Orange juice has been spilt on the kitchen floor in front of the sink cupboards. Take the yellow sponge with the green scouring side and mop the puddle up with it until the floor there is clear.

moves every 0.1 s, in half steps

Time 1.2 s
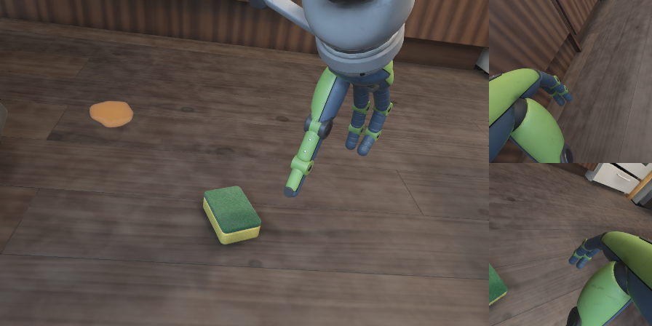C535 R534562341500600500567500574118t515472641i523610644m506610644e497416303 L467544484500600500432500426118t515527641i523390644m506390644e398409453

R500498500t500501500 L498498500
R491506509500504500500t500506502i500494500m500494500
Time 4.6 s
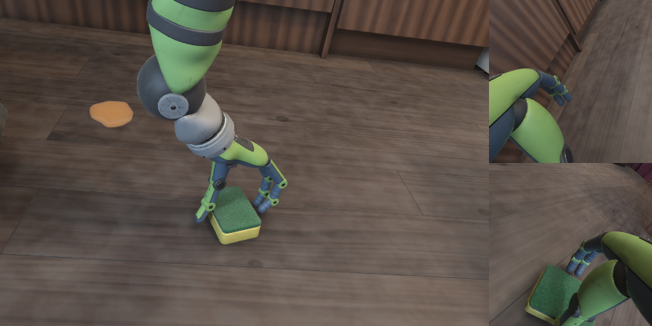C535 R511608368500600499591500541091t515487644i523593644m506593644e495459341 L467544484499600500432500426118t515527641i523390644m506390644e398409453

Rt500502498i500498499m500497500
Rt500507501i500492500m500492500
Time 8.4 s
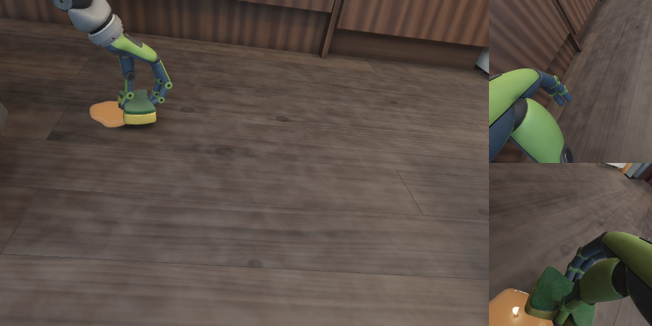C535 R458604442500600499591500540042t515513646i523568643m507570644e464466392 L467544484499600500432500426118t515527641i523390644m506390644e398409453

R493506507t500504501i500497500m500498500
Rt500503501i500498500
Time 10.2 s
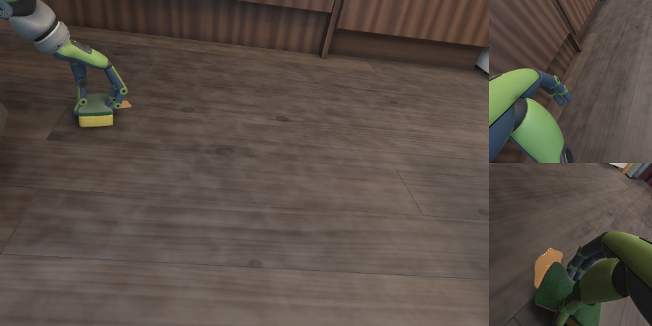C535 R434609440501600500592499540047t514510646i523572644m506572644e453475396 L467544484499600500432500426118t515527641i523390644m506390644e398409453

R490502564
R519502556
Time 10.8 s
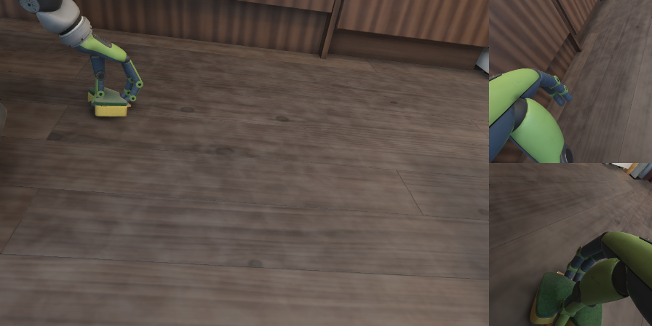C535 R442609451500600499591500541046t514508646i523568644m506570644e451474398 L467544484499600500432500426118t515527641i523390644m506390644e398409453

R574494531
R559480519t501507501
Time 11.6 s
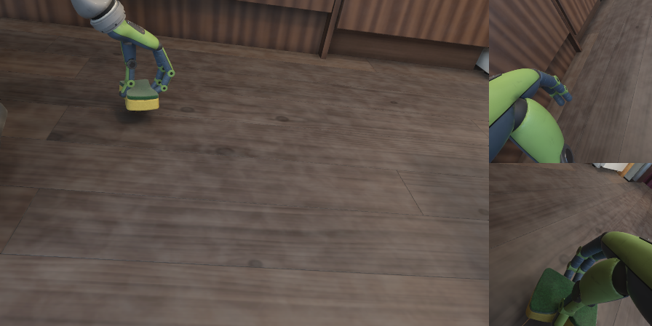C535 R460597442501600500591499541047t515509646i523570644m506571644e466462393 L467544484499600500432500426118t515527641i523390644m506390644e398409453

R574482374e582466426
R567486387e567470434
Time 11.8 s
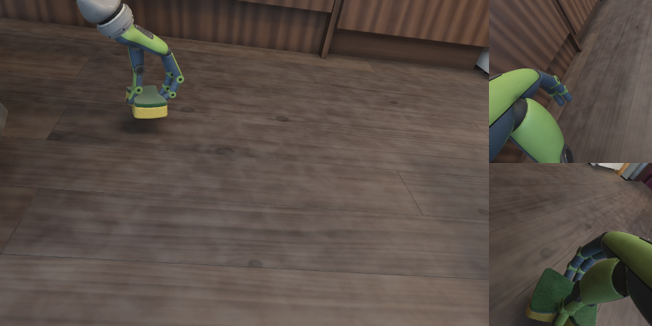C535 R466596432501600500591499541046t515509646i523570644m506571644e473459387 L467544484499600500432500426118t515527641i523390644m506390644e398409453

R557490407e552476443
R537492439
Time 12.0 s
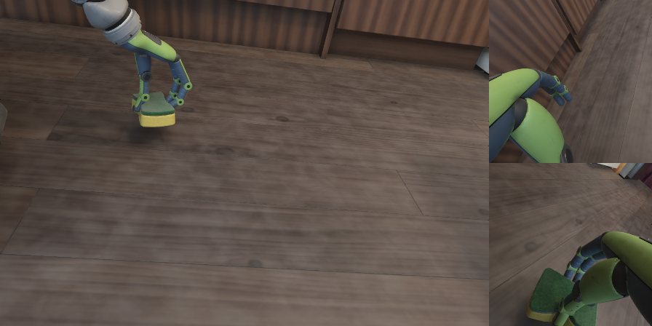C535 R470595425500600500591500541046t515509646i523570644m506571644e478457382 L467544484499600500432500426118t515527641i523390644m506390644e398409453

R520494467
hold
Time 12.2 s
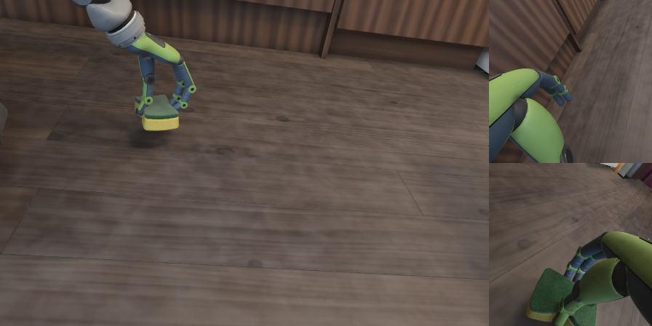C535 R472595423500600500591500541046t515510646i523570644m506571644e479456380 L467544484499600500432500426118t515527641i523390644m506390644e398409453

hold
hold
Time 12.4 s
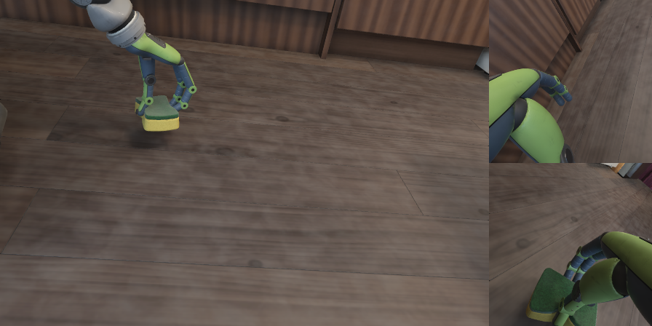C535 R472595422500600500591500541046t515510646i523570644m506571644e480455379 L467544484499600500432500426118t515527641i523390644m506390644e398409453

Ri500498499
R502498498
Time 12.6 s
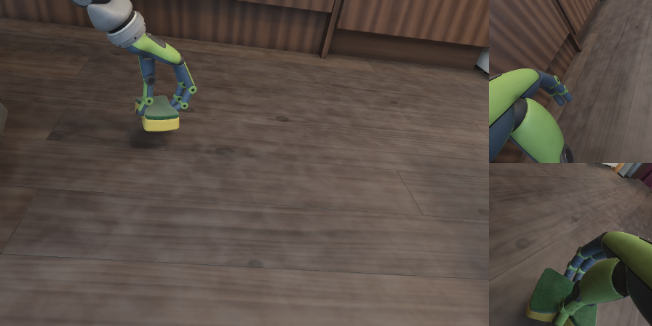C535 R472595422500600500591500541046t515510646i524570644m506571644e480455379 L467544484499600500432500426118t515527641i523390644m506390644e398409453

R512498484
R528498464
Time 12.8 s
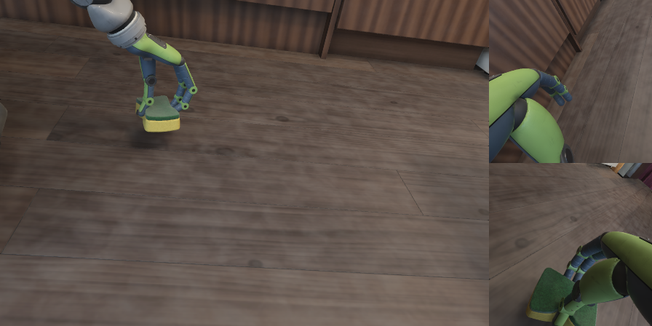C535 R473595421500600500591500541046t515510646i524571644m506571644e480455379 L467544484499600500432500426118t515527641i523390644m506390644e398409453

R549498438
R566498413e543486436
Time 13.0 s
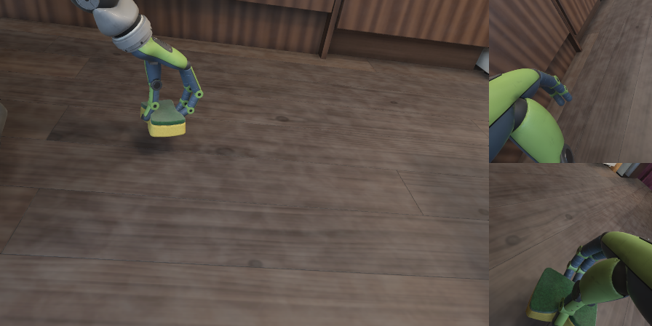C535 R477595416500600500591500541046t515510646i524571644m506571644e482454376 L467544484499600500432500426118t515527641i523390644m506390644e398409453

R576500394e549486422
R581502386e550486413
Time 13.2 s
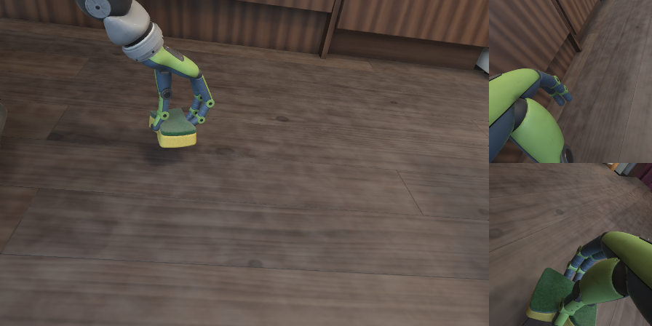C535 R483595408500600500591500541046t515510646i524571644m506571644e486453371 L467544484499600500432500426118t515527641i523390644m506390644e398409453

R583500383e546484412
R581498384e542484410
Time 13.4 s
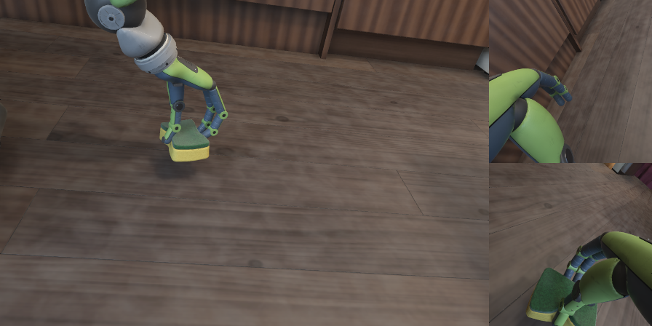C535 R489596399500600500591500541046t515510646i524571644m506571644e489452364 L467544484499600500432500426118t515527641i523390644m506390644e398409453

R583500383e537484409
R583504383e531490408
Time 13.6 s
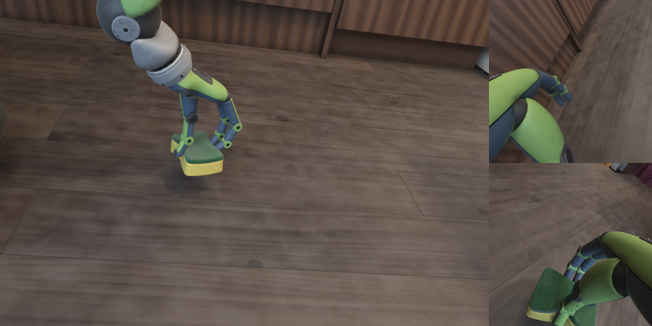C535 R496596390500600500591500541046t515510646i524571644m506571644e493451357 L467544484499600500432500426118t515527641i523390644m506390644e398409453

R585516383e525502410
R579528390e518514413
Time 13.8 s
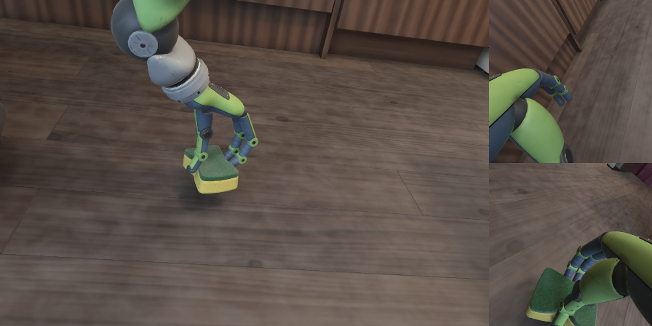C535 R501596383500600500591500541046t515510646i524571644m506571644e495450350 L467544484499600500432500426118t515527641i523390644m506390644e398409453

R567544405e507534427
R550552428e499546444
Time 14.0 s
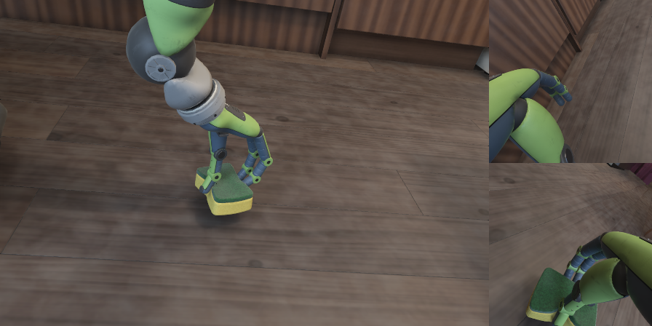C535 R508600373500600500591500541046t515510646i524571644m506571644e496452343 L467544484499600500432500426118t515527641i523390644m506390644e398409453

R530554450e493552463
R515550470e489550479
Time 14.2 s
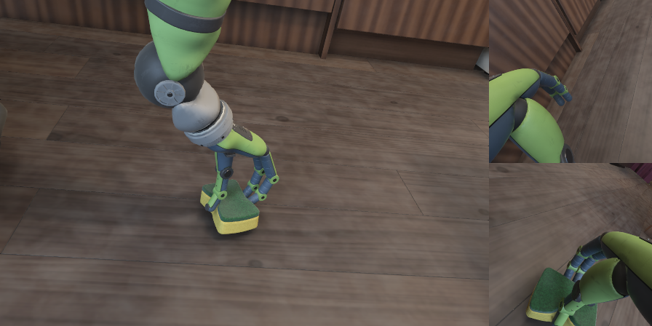C535 R510605369500600500591500541046t515510646i524571644m506571644e496456340 L467545484499600500432500426118t515527641i523390644m506390644e398409453

R508532485e493534489
hold
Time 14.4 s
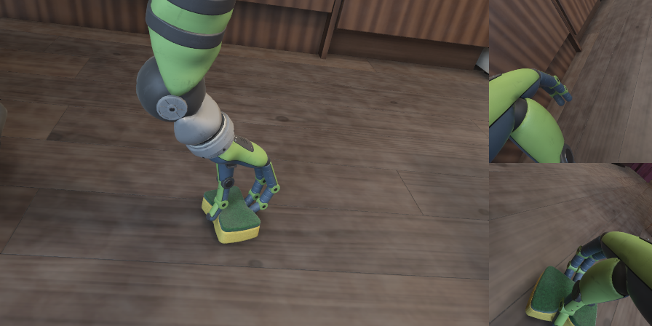C535 R511608368500600500591500541046t515510646i524571644m506571644e495459338 L467544484499600500432500426118t515527641i523390644m506390644e398409453

hold
hold
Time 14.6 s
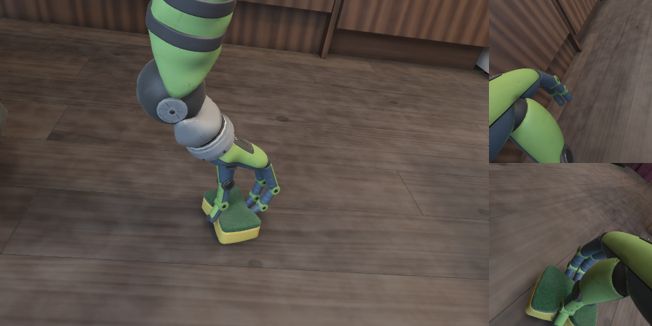C535 R511608368500600500591500541046t515510646i524571644m506571644e495460338 L467544484499600500432500426118t515527641i523390644m506390644e398409453

hold
R500498500
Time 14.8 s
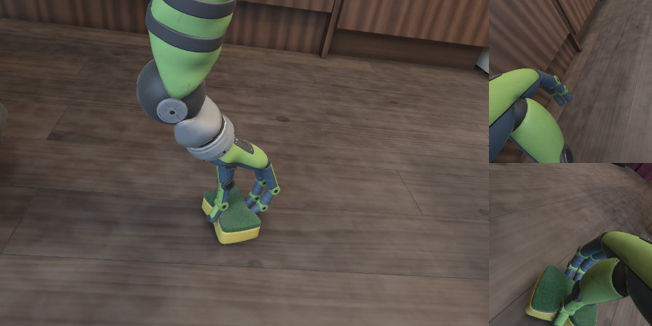C535 R511608368500600500591500541046t515510646i524571644m506571644e495460338 L467544484499600500432500426118t515527641i523390644m506390644e398409453

hold
hold
